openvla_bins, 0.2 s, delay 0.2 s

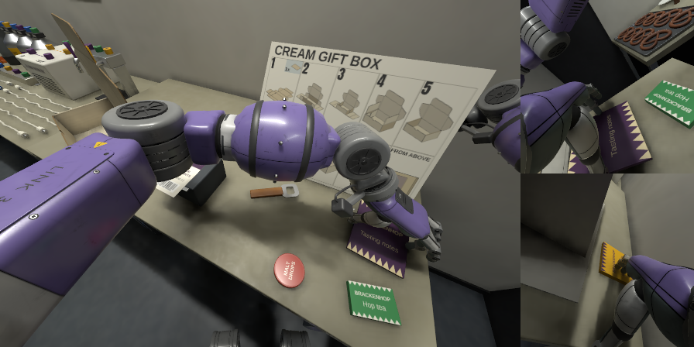R 433 -76 553, 7 57 82, -76 -50 41, 96, tips 15 -37 106, 21 130 107, 4 131 108, -13 130 105. L 245 134 351, 10 68 73, -90 -25 36, 96, tips -7 10 118, 21 -124 112, 4 -98 125, -12 -125 109. Base. Head 0 50. Camera 379, 0 -64 -77

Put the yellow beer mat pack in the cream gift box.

138 133 124 128 131 130 255 128 128 128 128 128 128 128 128 128 128 128 128 128 123 122 128 128 128 243 128 128 128 128 128 128 128 128 128 128 128 128 128 128 128 128 128
